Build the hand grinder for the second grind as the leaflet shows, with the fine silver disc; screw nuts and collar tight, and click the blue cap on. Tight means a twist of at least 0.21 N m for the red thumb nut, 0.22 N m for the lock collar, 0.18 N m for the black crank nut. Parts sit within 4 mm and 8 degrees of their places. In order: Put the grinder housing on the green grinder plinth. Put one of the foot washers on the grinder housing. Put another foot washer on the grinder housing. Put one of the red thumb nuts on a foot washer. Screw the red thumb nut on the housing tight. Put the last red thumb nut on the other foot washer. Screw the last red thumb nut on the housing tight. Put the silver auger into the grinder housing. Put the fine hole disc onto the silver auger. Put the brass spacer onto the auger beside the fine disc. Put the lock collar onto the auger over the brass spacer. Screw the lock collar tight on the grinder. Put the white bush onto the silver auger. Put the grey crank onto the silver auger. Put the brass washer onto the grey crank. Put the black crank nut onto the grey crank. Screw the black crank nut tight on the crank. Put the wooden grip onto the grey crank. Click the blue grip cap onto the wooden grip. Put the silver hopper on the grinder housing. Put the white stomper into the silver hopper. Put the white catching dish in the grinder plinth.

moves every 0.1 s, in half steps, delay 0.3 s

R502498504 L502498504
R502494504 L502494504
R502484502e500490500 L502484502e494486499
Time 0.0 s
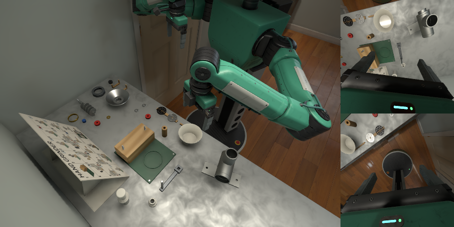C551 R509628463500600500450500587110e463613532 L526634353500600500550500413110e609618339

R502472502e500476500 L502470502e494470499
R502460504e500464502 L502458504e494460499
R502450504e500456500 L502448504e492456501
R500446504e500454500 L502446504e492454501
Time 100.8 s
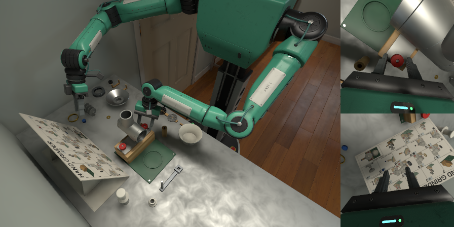C551 R409659375492589455564470430041e429610492 L473694381479594473403483518047e568644353

L502498500500500500463
hold
L502498500494522495500
L504498500486562483500
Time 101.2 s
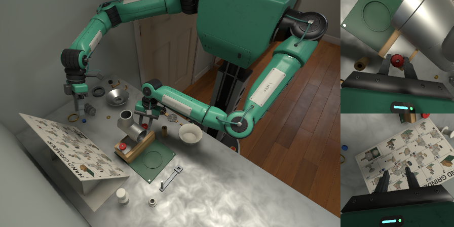C551 R409659375492589455564470430041e429610492 L473694381479594473403483518031e568644353

L504498500478592474500
L504498500477600472500
L504496500477600472500
L502496500475600469500
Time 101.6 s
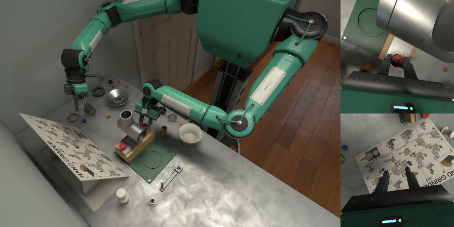C551 R409659374492589455564470430041e429610492 L473694381479594473417497555030e566638349

L502494500473600469500
L502496500473600471500
L502496500475600471500
L502498500475600471500
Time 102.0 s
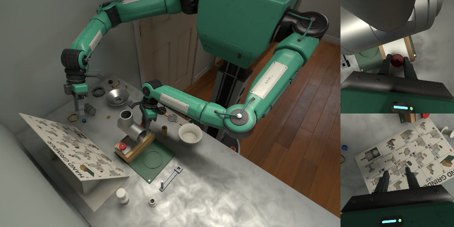C551 R409659374492589455564470430041e429610492 L473694382478594474469518593031e563630346

L502498500475602471500
L502496500475602471500
L502496500477602472500
L504496500477600472500
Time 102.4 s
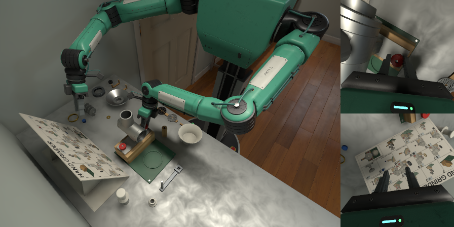C551 R409659375492589455564470430041e429610492 L473694382479594473553534578031e557616344

L504496500477600472500
L504496500477600470500
L504496500477600470500
L502496500475600469500
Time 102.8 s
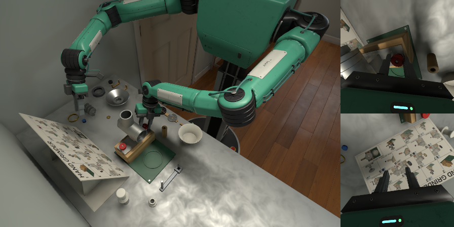C551 R409659375492589455564470430041e429610492 L473694382478594473596526513031e554606344

L502496502475600469500
L502496502477600470500
L502498502477600472500
L502496500475602469500
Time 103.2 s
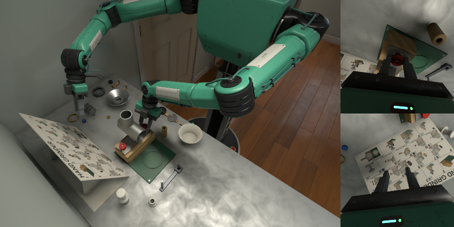C551 R409659375492589455564470430041e429610492 L473694381479594473580501440030e550597346

L502496500473600469500e489488513
L502498500473600471500e495500506
L502498500475602471500
L504498500475602471500
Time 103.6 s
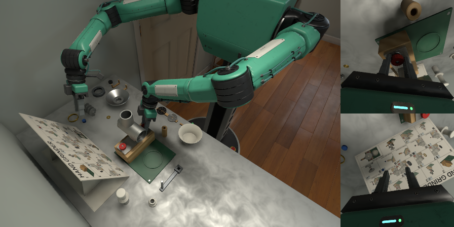C551 R409659374492589455564470430041e429609492 L473694381479594474516477404031e548592348

L504498498480578478500
L504498498489538491500
hold
hold
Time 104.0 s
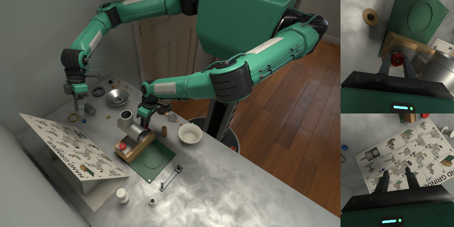C551 R409659375492589455564470430041e428610492 L473694382479594474447466422031e546588350

L502498498498500500500
hold
L502498498498500500516
hold
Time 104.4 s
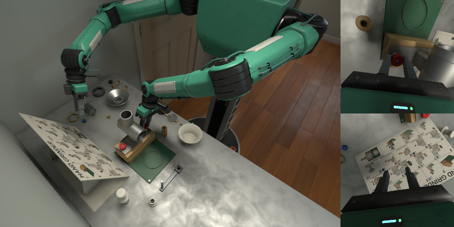C551 R409659375492589455564470430041e428610492 L473694382479594473444466425031e545588351

L504498500
hold
L504498502505478507500
L504498500514438519500
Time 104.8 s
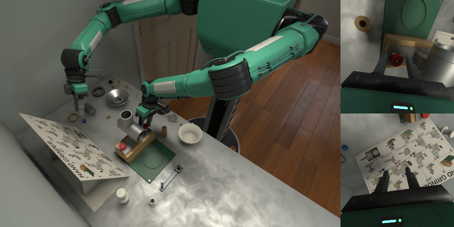C551 R409659374492589455564470430041e428610492 L473694381479594473443465425047e545588351

L504498500522408526500
L502498500523400528500
L502498500523400530500
L502498500523400530500
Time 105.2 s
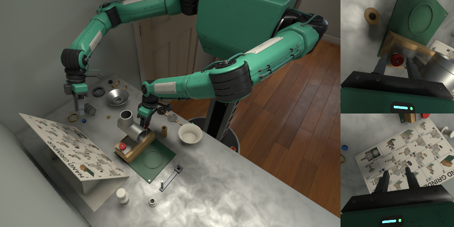C551 R409659375492589455564470430041e428610492 L473694381479594473481469407047e547591349

L504498500523400528500
L504498500523400528500
L502498500521400528500
L502498502521400528500
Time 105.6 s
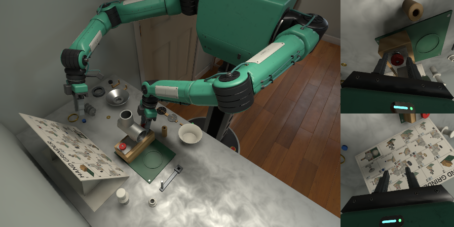C551 R409659374492589455564470430041e428610492 L473694382479594473556489418047e550598346

L502498502523400530500
L504498500523400530500
L504500500523400530500
L504500502521400528500
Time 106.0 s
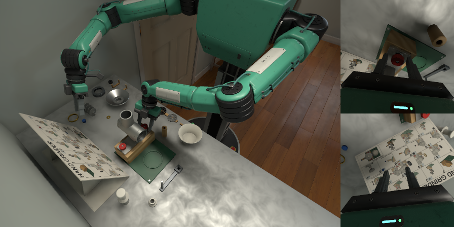C551 R409659375492589455564470430041e428610492 L473694382479594473596515478047e553606344

L502498500523400528500
L502498500523400530500
L502498500521400530500
L504498500521400528500
